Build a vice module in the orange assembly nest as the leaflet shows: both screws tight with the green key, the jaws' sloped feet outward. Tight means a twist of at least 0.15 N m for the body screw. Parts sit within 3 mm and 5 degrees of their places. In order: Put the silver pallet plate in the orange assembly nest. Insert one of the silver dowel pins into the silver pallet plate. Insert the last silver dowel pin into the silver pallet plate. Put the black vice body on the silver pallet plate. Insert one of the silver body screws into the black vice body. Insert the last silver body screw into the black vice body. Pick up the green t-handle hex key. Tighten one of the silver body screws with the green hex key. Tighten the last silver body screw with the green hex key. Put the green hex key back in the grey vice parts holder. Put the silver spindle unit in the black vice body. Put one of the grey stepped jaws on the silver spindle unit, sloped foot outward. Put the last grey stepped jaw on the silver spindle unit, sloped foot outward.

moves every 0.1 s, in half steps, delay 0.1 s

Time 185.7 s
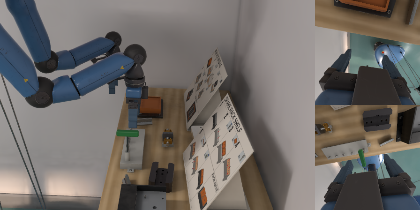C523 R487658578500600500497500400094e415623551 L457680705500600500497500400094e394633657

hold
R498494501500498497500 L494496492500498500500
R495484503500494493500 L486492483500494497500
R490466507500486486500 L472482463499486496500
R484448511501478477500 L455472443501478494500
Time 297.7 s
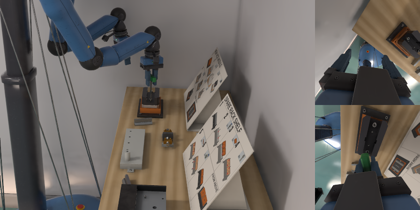C523 R501672701500600499596500529022e440626650 L465663758511599506544500410094e393634721

R500500500500616500500
R500500500500614500500
R500500500502614499500
R500500500502616499500
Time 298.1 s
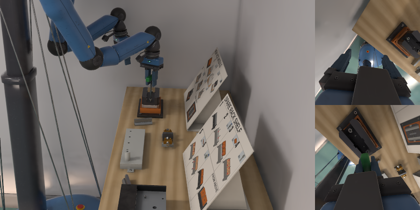C523 R501672701500600499583500445022e440626650 L465663758511599506544500410094e393634721

R500500500501616502500
R500500500501616502500
R500500500500616500500
R498500501500616500500
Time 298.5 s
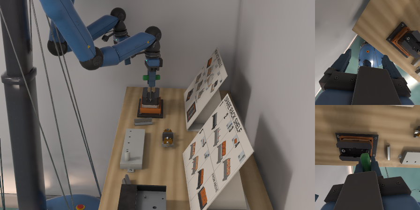C523 R501672701500600500510500401022e441626650 L465663758511599506544500410094e393634721

R498500501500616500500
R499500498500616500500
R499500498502614499500
R500500500500616500500
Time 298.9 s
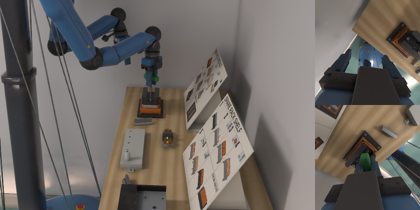C523 R501672701500600500422500437022e440626650 L465663758511599506544500410094e393634721

R498500501500616500500
R498500501500608500500
R500500500500566500500
R500500500501524502500
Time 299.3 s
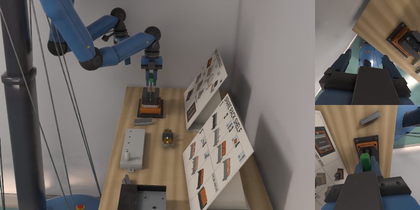C523 R501672701500600500400500506022e440626650 L465663758511599506544500410094e393634721

hold
hold
R498490501500494500500
R498482501500482500500
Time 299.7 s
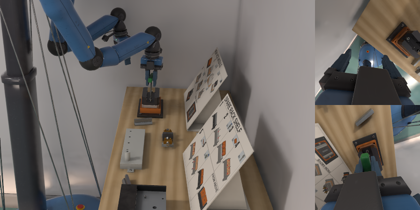C523 R501672701500600500401500517022e440626650 L465663758511599506544500410094e393634721

R500484500500444500500
R500492500500406500500
R500496500500390500500
R500498500500384500500
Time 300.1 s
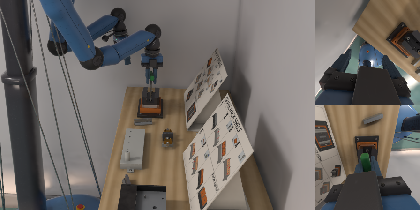C523 R500669701500600500406500466022e441625650 L465663758511599506544500410094e393634721

R500500500500384500500
R500500500500386500500
R500500500500386500500
R500498500500386500500
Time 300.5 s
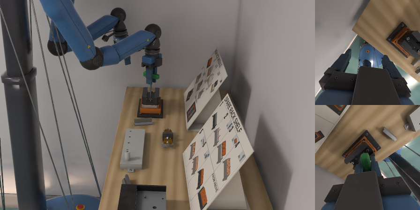C523 R501669701500600500456500410022e441625650 L465663758511599506544500410094e393634721

R500498500500386500500
R500500500500386500500
R499500498500386500500
R499498498500386500500
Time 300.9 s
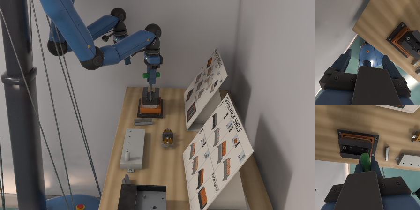C523 R501669701500600500540500408022e441625651 L465663758511599506544500410094e393634721

R500498500500386500500
R500500500500386500500
R498500501499384498500
R498500501499384498500
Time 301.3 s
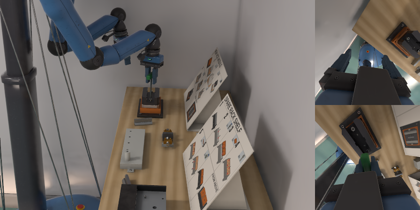C523 R501669701500600500596500472022e441625651 L465663758511599506544500410094e393634721

R500498500500386500500
R500498500500386500500
R499500498500384500500
R499500498500386500500
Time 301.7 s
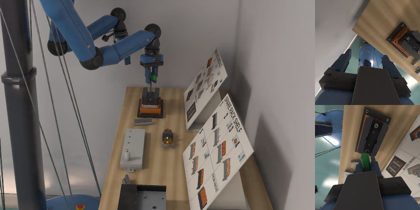C523 R501669701500600500583500556022e441625651 L465663758511599506544500410094e393634721

R500498500500386500500
R500498500500386500500
R500500500500386500500
R500502500500394500500
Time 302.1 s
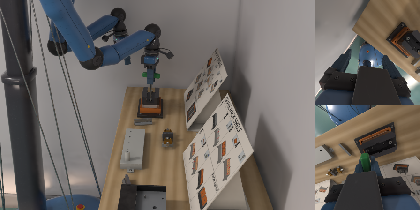C523 R500669701500600500500500600022e440626650 L465663758511599506544500410094e393634721

R500510500500432500500
R499518498
hold
R500504500
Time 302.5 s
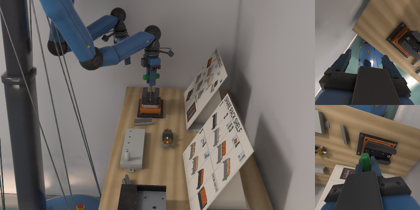C523 R500672701500600500460500592022e440626650 L465663758511599506544500410094e393634721

R500500500500500500500
hold
R500500500500508500500
R500500500500548500500
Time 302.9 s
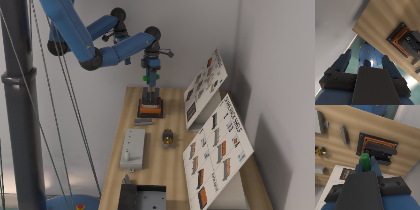C523 R500672701500600500461500592022e440626650 L465663758511599506544500410094e393634721

R500500500500592500500
R500500500500612500500
R500500500500616500500
R500500500500616500500
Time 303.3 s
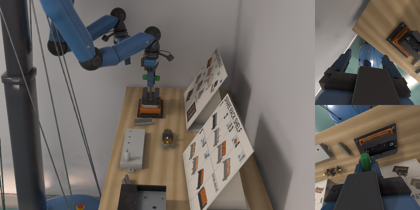C523 R501672701500600500538500592022e440626650 L465663758511599506544500410094e393634721

R500500500500616500500
R500500500500616500500
R500500500500616500500
R500500500500616500500
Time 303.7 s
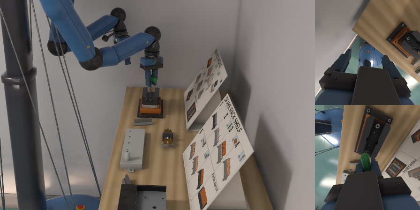C523 R501672701500600500596500529022e440626650 L465663758511599506544500410094e393634721

R500500500500614500500
R500500500500616500500
R500500500500616500500
R500500500501616502500
